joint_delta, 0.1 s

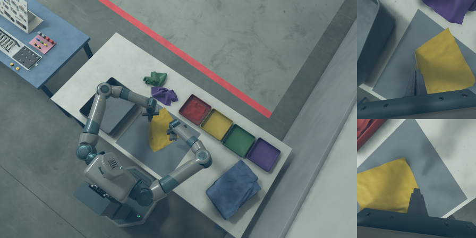R joints 101 27 -114 105 103 -71 122, 545 -105 897, -14 1 -99, -75 -65 10, 0. L joints 99 28 -111 99 102 -75 110, 574 125 896, -14 1 -99, 67 -74 -10, 2. Torso joints 695. Base. Camera 41 -405 2976, 31 16 -94, 57 -82 5

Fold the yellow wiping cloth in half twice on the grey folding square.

R499504501504499502490514 L500503499504498501502498 B500500500
